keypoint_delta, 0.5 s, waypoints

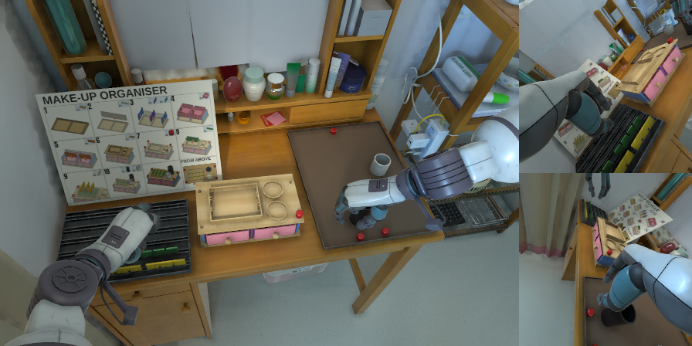R 254 766 445, -5 100 1, -96 -5 29, 14, tips 21 34 153, 23 83 155, 9 55 93. L -224 713 366, -4 91 42, -34 38 -86, 20, tips 21 -38 153, 29 -78 155, 5 -78 154. Base. Camera 1605, 3 79 61, 100 -4 0

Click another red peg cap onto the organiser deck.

R536521500499499505505500481t500501500i500500500m500500500 L501501500497501496500497504t500501500i500499500m500500500 B500500500
